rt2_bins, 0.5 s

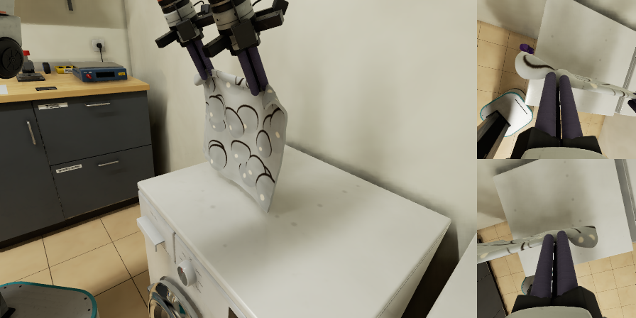R 772 125 304, 38 27 -88, 90 -30 30, 9. L 638 261 302, 39 27 -88, 90 -31 30, 9. Camera 777 -424 406, -6 90 -44, 99 10 6

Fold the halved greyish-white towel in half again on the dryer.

0 129 128 129 128 128 128 240 128 128 128 128 128 128 241
